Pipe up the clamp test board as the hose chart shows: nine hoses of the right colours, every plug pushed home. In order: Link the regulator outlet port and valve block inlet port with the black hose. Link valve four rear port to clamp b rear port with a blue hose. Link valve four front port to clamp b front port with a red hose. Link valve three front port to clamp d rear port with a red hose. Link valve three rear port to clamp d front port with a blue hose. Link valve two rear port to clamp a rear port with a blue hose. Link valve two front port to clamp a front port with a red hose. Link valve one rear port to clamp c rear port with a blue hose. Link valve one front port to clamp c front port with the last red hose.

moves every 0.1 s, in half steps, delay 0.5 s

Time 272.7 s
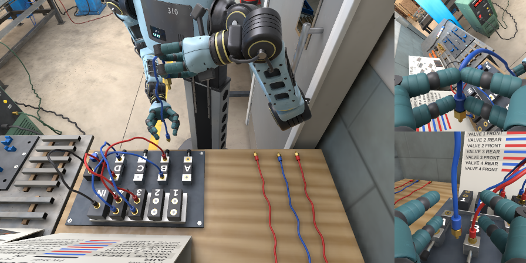C550 R462648376525503403403500475046t518468631i519531631m481531631r481469631e428636503 L474571356410539522542560568000t519507609i519493607m481488609r481511608e556615364

hold
hold
hold
hold
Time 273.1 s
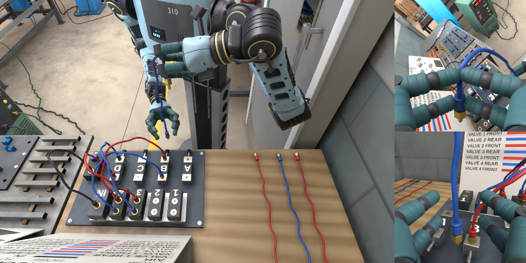C550 R462648376525503403403500474046t518468631i519531631m481531631r481469631e428636503 L474571356410539521542560568000t519507609i519493607m481488609r481511608e556615364

hold
hold
hold
hold
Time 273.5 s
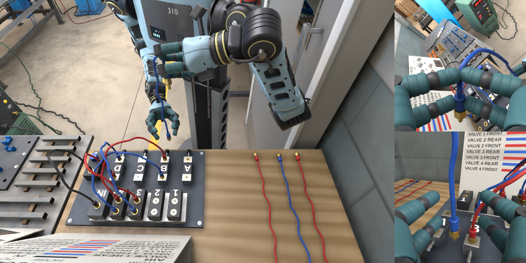C550 R462648376525503403403500474046t518468631i519531631m481531631r481469631e428636503 L474571356410539521542560568000t519507609i519493607m481488609r481511608e556615364

hold
hold
hold
hold
